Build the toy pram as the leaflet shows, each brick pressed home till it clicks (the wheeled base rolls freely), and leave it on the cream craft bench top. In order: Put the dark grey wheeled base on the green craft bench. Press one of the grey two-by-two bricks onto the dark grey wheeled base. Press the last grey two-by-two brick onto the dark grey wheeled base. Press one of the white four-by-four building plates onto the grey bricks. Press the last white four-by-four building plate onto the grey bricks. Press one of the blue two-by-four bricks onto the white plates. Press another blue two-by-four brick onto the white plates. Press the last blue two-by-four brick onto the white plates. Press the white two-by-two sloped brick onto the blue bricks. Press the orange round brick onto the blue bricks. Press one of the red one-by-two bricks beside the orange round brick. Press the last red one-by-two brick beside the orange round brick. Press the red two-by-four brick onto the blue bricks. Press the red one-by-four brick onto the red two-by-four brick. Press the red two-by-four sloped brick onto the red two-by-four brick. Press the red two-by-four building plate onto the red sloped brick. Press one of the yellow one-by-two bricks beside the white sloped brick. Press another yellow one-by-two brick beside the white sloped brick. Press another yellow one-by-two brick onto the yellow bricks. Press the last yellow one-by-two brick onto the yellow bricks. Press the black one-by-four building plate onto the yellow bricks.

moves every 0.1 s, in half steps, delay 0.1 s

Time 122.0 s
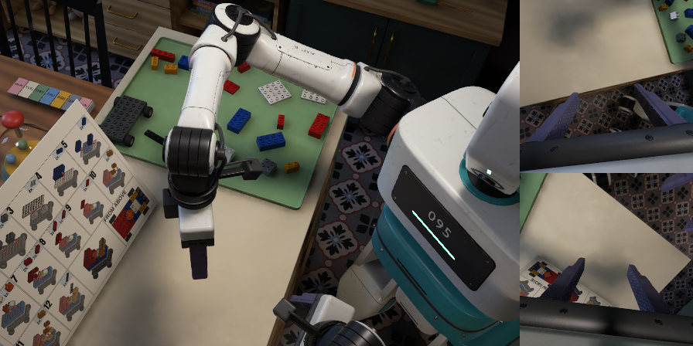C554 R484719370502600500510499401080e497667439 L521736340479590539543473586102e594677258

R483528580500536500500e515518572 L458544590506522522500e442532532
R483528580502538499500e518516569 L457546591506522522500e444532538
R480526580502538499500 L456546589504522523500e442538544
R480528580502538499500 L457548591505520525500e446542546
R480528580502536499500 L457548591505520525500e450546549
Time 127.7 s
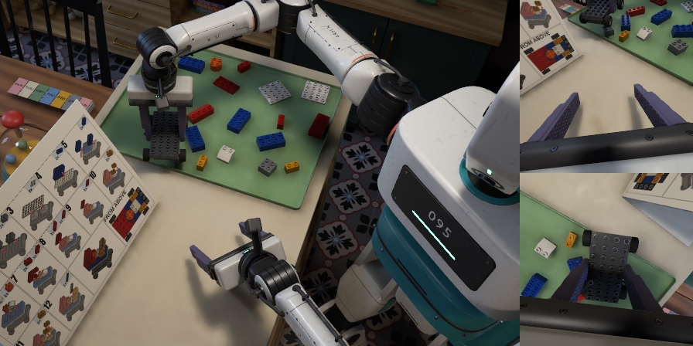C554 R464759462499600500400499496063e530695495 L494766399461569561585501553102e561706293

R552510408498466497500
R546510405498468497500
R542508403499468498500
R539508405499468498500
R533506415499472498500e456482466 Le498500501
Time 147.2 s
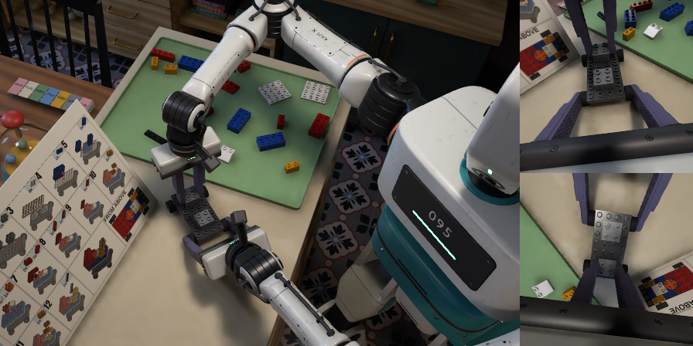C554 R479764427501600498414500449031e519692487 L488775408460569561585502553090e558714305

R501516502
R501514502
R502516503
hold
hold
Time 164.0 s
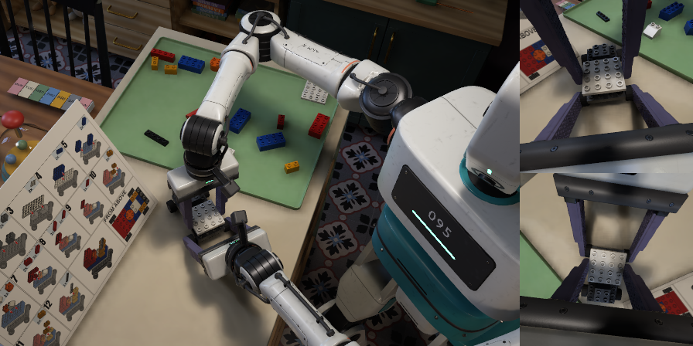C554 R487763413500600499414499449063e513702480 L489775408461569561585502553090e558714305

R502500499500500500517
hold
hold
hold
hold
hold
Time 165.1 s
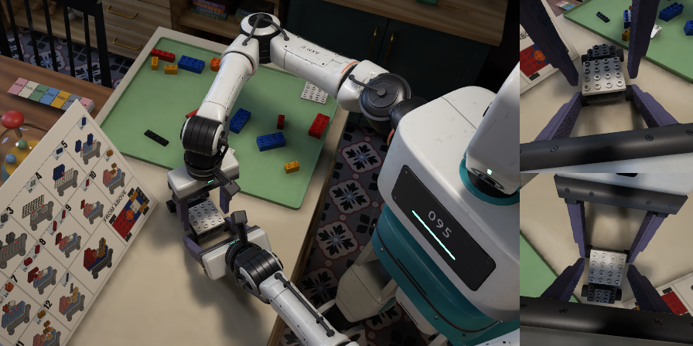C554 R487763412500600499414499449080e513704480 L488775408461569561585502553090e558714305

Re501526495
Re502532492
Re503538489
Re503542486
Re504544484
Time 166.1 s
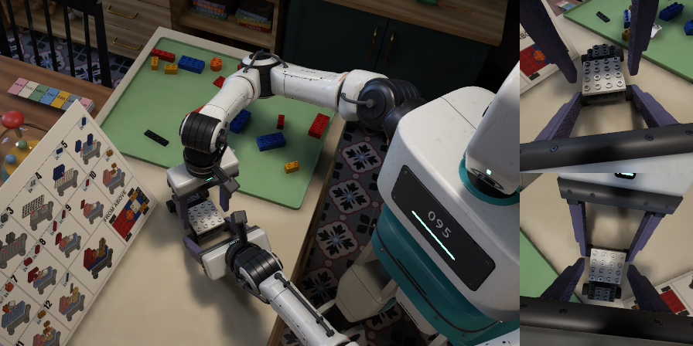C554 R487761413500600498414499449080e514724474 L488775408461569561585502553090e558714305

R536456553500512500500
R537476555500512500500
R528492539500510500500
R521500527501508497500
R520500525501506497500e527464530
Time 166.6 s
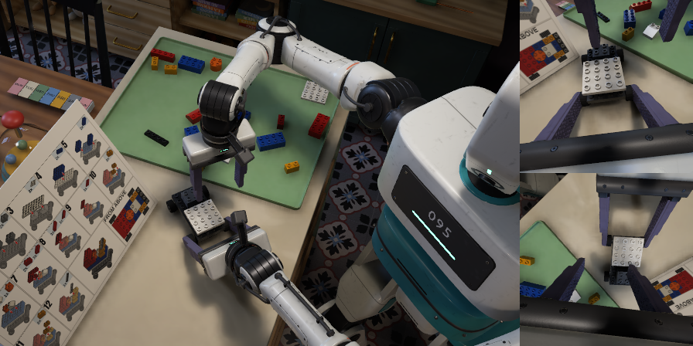C554 R495752423500600499410499457080e521710486 L488775408461569561585502553090e558714305

R520500525500504500500
R518500526500504500500
R521502532500508500500e532562502
R527506545500510500500e547562509
R536508556502512499500e563538523
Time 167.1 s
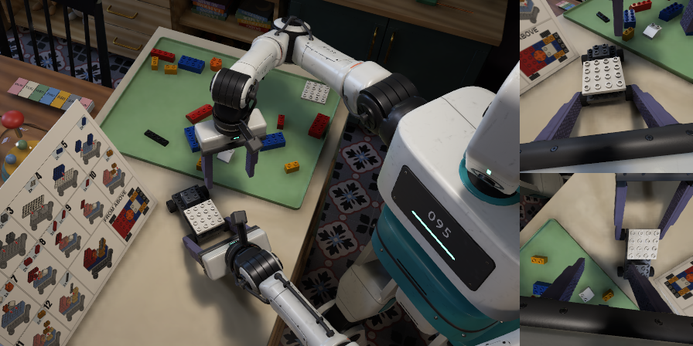C554 R500752430500600498408499462080e529714491 L488775408461569561585501553090e558714305

R540510562502514499500e578516533
R543510568502516499500e591506534
R545510576502516499500e603506532
R549510582502518499500e617506523
R556512585502520499500e629508514
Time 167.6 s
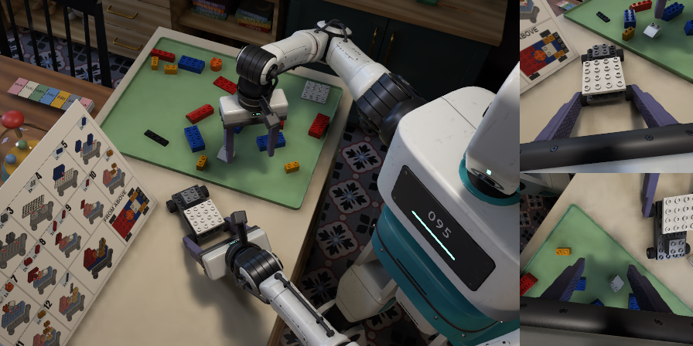C554 R513755449500600498403499476080e552721498 L488775408461569561585502553090e558714305

R558514589502520499500e633508500
R559514591502520499500e629510486
R558512593502522499500e620508475
R558512596502522499500e610508466
R558514593502520499500
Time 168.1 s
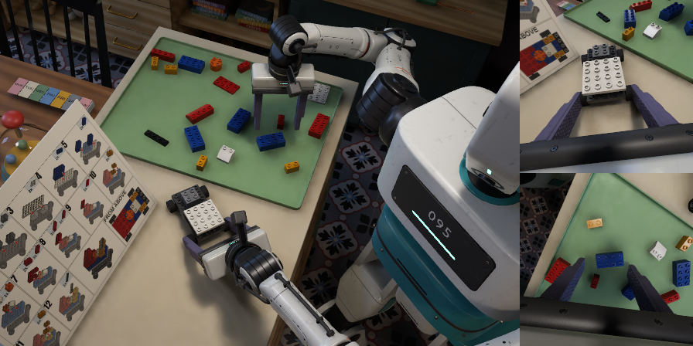C554 R529758474499600498400499496080e588724496 L488775408461569561585502553090e558714305

R559514591502520499500
R560516588502522499500
R561518590502522499500
R558516589500520500500
R556512590500520500500
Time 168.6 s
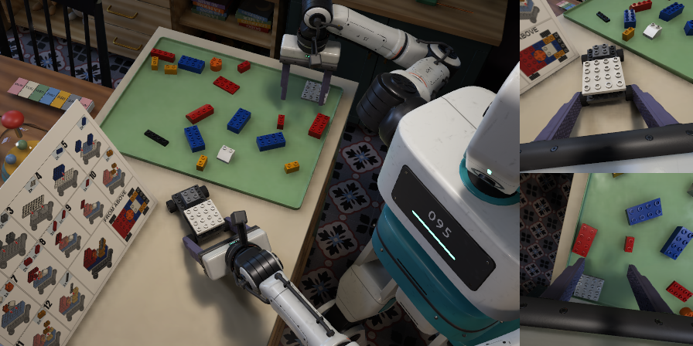C554 R544761496499600499401500514080e611724485 L488775408461569561585502553090e558714305

R547510579502518499500
R540508562502514499500e514498489
R525506538502510499500e508502493
R509504515e502504496
hold
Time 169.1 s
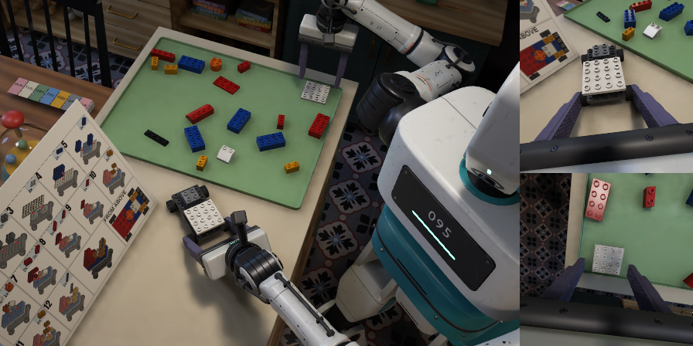C554 R557763514500600499404500529080e617722481 L488775408461569561585502553090e558714305

hold
R497502499
R496514500
R494530501498500501500
R496540500
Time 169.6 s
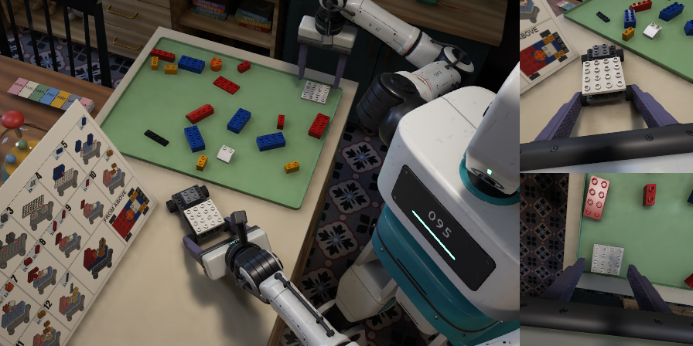C554 R556765514500600499404500529080e617723481 L488775408461569561585502553090e558714305

R498544501
R497536499
R497526499
hold
R502504499
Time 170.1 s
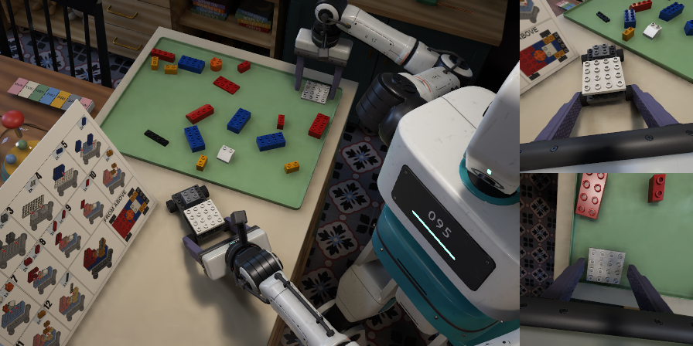C554 R555775514500600498404500529080e617726479 L488775408461569561585502553090e558714305

hold
hold
hold
R500500500500500500460
R500500500500500500460
R500500500500500500460
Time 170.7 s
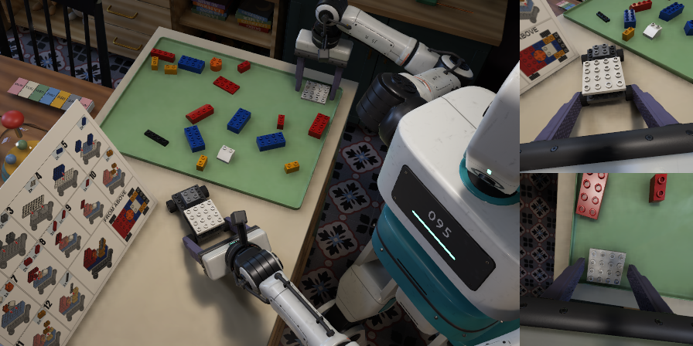C554 R555775514499600498404500529080e617727479 L488775408461569561585502553090e558714305

hold
R500500500500500500460
R500500500500500500490
R500496500500500500490
R500474500500500500490
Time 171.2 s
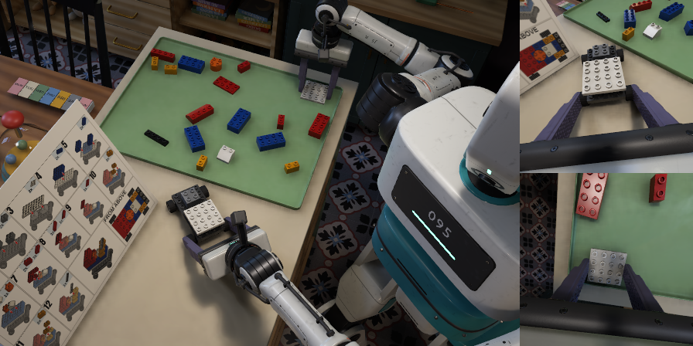C554 R555775514499600498404500529063e617727479 L488775408461569561585502553090e558714305

R497452495500498500500e496488512
R479444473500492500500
R458448449500486500500
R444462433500482500500
R437478426500480500500
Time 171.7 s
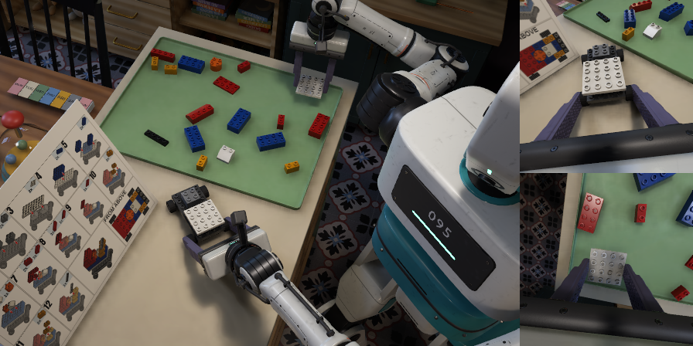C554 R549762507499600499402499521063e614724483 L488775408461569561585502553090e558714305

R437492419497480499500e447510532
R438498416497480499500e440512531
R436496420498478501500e433506533
R435494422498478501500
R435492422498480501500
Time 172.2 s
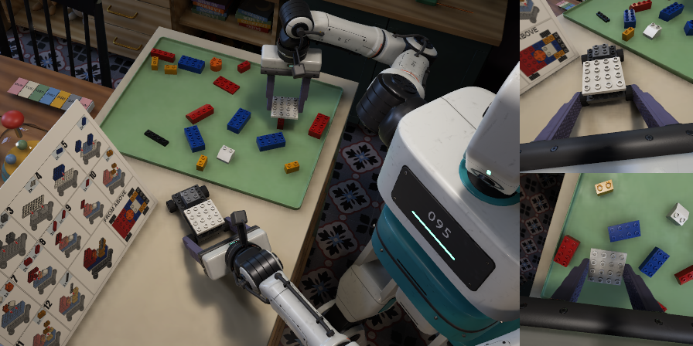C554 R533760488500600499400500504063e599725492 L488775408461569561585502553090e558714305

R434492421498480501500
R431494420498478501500
R431496420498478501500
R432496422498478501500
R432494422498480501500
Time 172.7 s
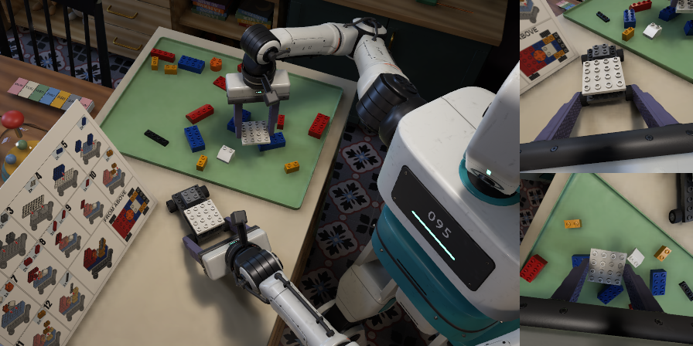C554 R514759467501600499401501484063e572720500 L488775408461569561585502553090e558714305

R434494421498480501500
R435494418498478501500
R435496418497478502500
R434496421497480502500
R435496422497480502500
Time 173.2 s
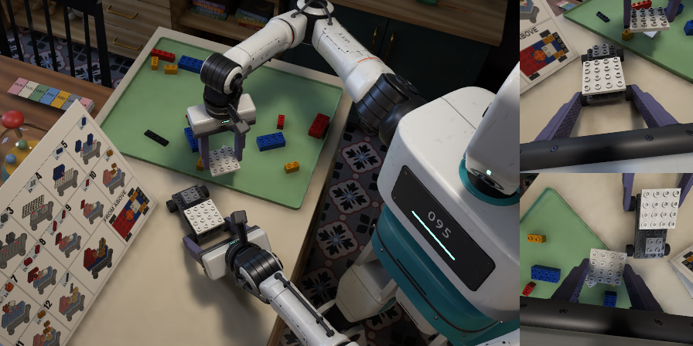C554 R494757443501600499407501463063e541706499 L488775408461569561585502553090e558714305

R436496424497480502500
R444496438499482503500
R459498455499486503500e453448461
R477498474e480470482
R490498492
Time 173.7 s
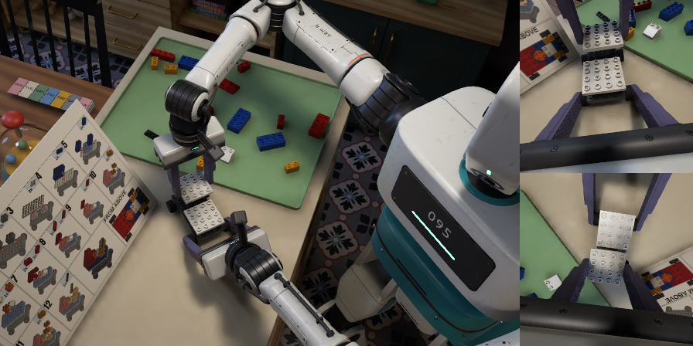C554 R481757428501600500414501449063e520688487 L488775408461569561585502553090e558714305

hold
hold
hold
hold
R501500502
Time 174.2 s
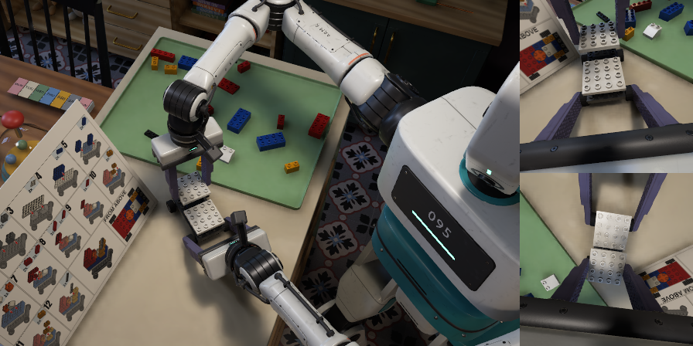C554 R479756427500600499414500449063e519687487 L488775408461569561585502553090e558714305

R499500503
hold
hold
hold
R500508500
R498516501
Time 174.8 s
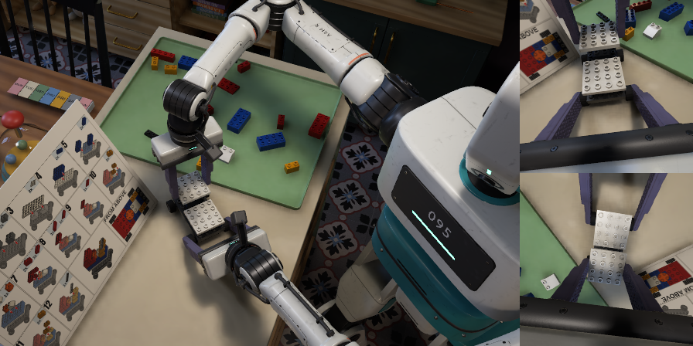C554 R479756427500600499414500449063e519687487 L488775408461569561585502553090e558714305

R498520501500498500500
R498518501
R500514500
R500510500
R501506497
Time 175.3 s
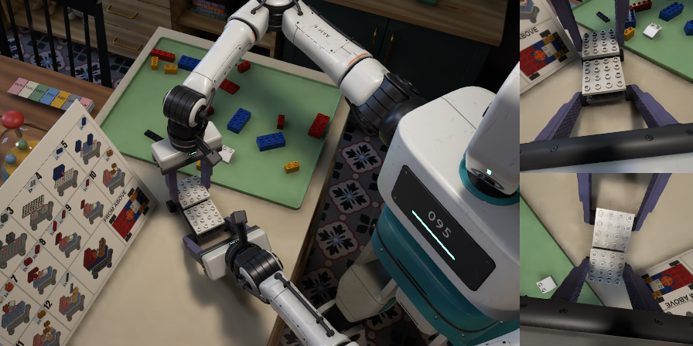C554 R479760427500600499415500448063e519687487 L488775408461569561585502553090e558714305

R502504496
hold
R500500500
R498500501
R497500502
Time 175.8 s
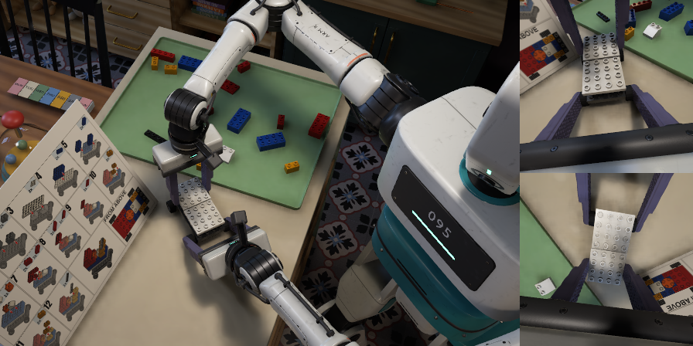C554 R479762427500600499415500448063e519687486 L488775408461569561585502553090e558714305

R497500499
R498500497e498486497
R502500496e499490498
R505502497
R507504503
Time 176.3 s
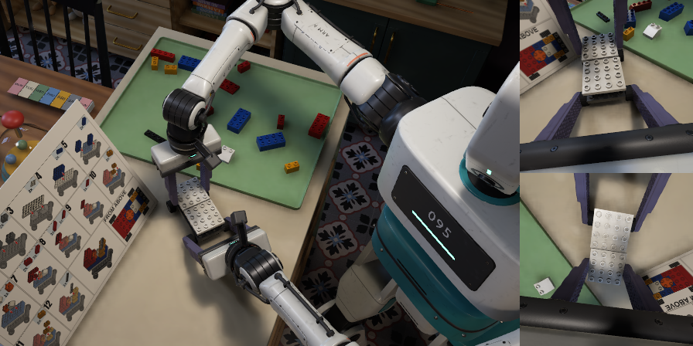C554 R479762426500600499415499448063e518685486 L488775408461569561585501553090e558714305

R505502504499500498500
R500502504
R497502502
hold
R499502498
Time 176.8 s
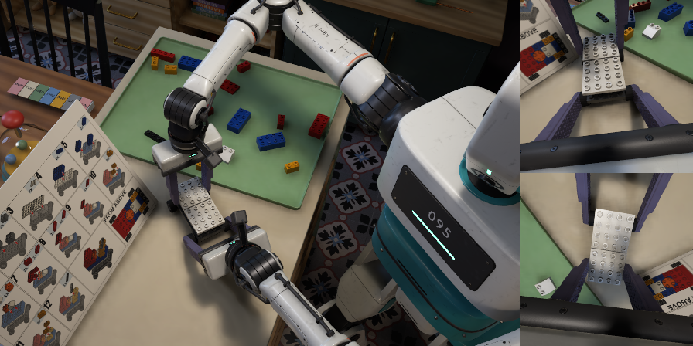C554 R479762427501600498414500448063e519686487 L489775408461569561585502553090e558714305

R499506498
R500510500
R500514500
R501518502
hold
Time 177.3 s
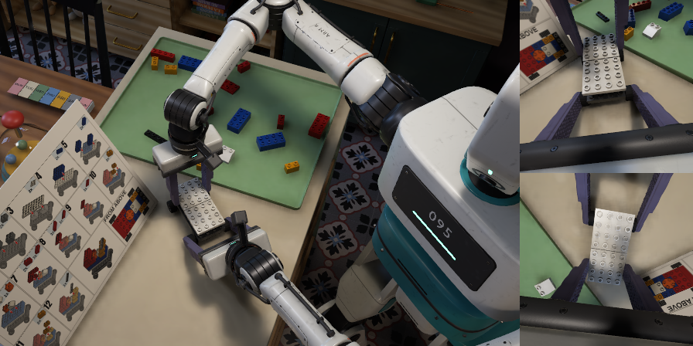C554 R479763427500600499414500448063e519686486 L489775408461569561585502553090e558714305

hold
hold
hold
R500506500
R500500500
R500498500
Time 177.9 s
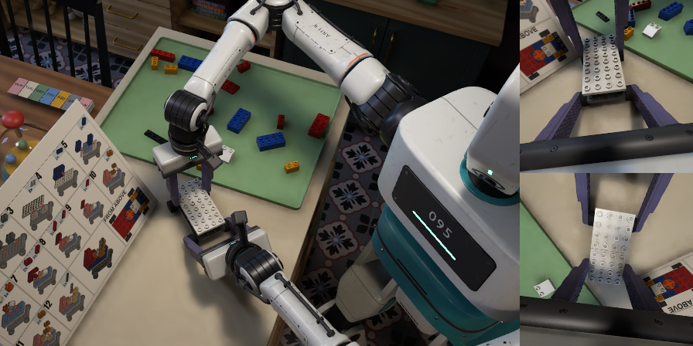C554 R479763427500600499414500448063e519686486 L489775408461569561585502553090e558714305

hold
hold
hold
R500500500500500500514
R500500500500500500509
hold
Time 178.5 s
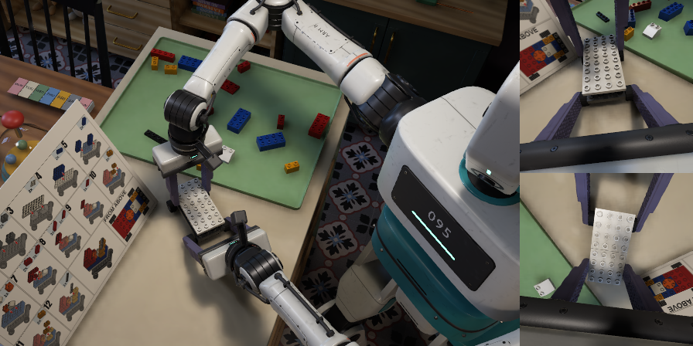C554 R479763427500600499414499448063e519686486 L488775408461569561585502553090e558714305

hold
hold
hold
R500496500
R500476500
R500456504
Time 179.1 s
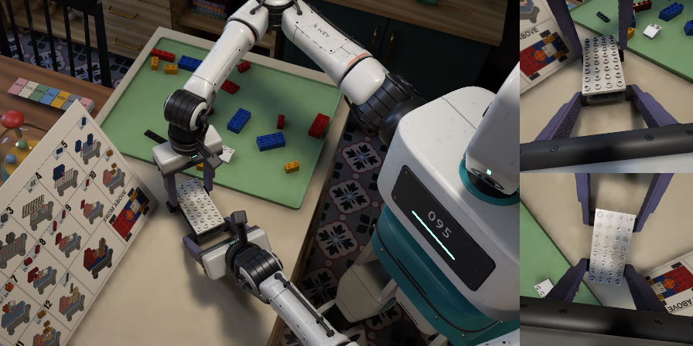C554 R479763427500600499414500448072e519686486 L488775408461569561585502553090e558714305

R499452533500502500500
R500464566500506500500
R499488587499510498500
R499508599502510499500
R497520604502510499500e556574523
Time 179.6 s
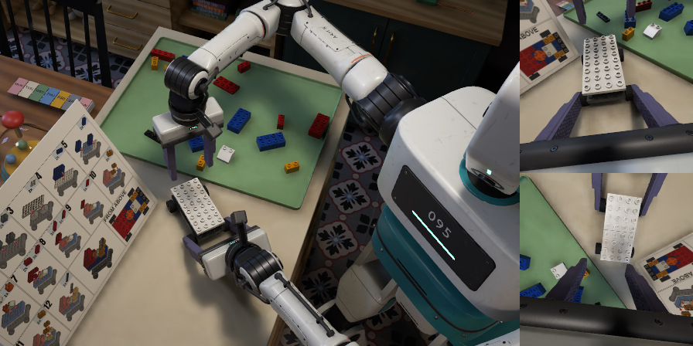C554 R479753436500600498413499451072e527697493 L488775408461569561585502553090e558714305

R496522603502510499500e552556518
R495526601503510501500
R496526595503508501500
R497524581502508499500
R498518559
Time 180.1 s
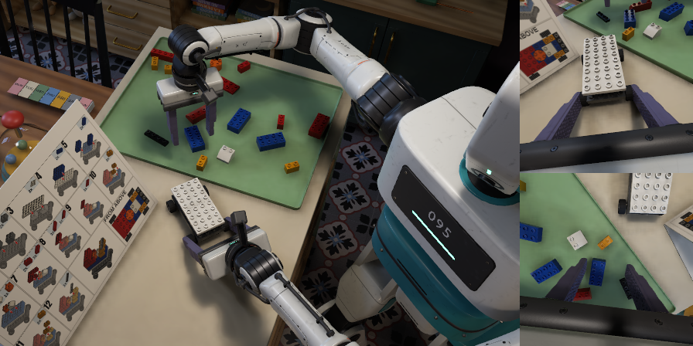C554 R479759465500600497409499459072e542714497 L488775408461569561585502553090e558714305

R499510533504504500500
R500504512
hold
hold
hold
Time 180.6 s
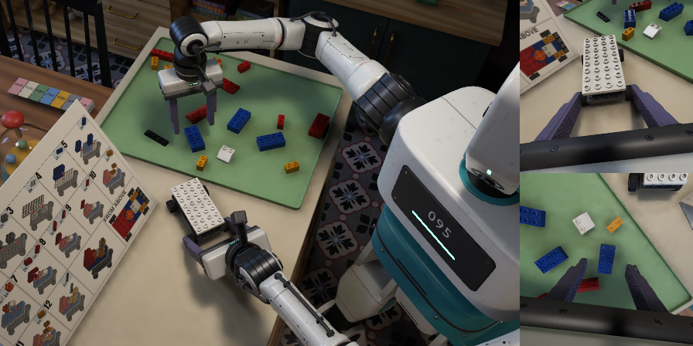C554 R478761473500600498407500462072e544716498 L488775408461569561585502553090e558714305

hold
R500514500500498500476
R499532498
R499542498
R502542499
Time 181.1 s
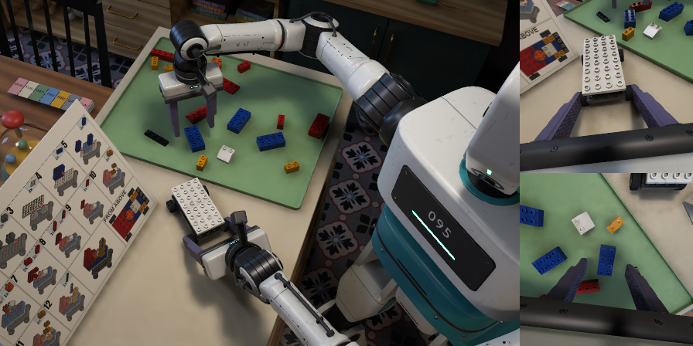C554 R478765473501600499408500462071e545716498 L488775408461569561585502553090e558714305

R502534499
R500524500
R500514500
hold
hold
